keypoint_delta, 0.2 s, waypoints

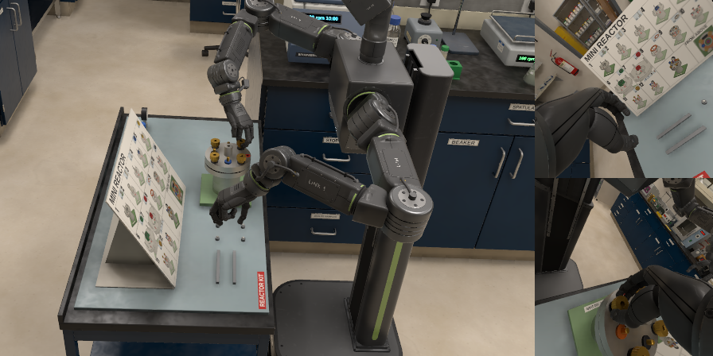R 7 976 1572, -1 100 0, 60 1 -80, 18, tips 13 22 104, 20 52 105, 5 54 105, -8 34 50, -17 33 46. L -9 940 1163, 0 100 0, 100 0 4, 33, tips 12 -17 104, 20 -62 106, 5 -62 105, -8 -34 55, -18 -33 50. Base. Camera 1146, 5 57 82, 100 -8 0

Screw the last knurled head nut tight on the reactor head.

R501499497519501494477501509t500515496i499495499m500492497r500500498l500500498 L501500500495499500504499501t500500500i500500500m500500500l500500500 B500500500
